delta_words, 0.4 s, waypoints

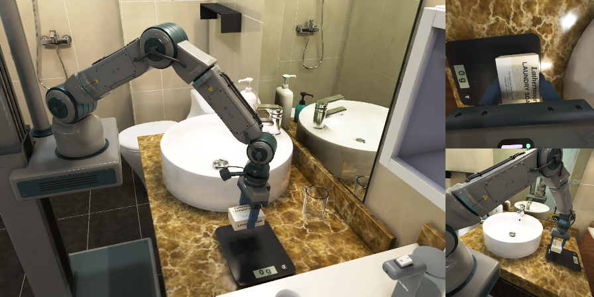R 78 644 728, -13 99 -4, -30 0 96, 60. Camera 730, 1 50 87, 100 -1 0

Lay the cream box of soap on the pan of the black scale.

R right 2 down 44 tipaway 0 close 10
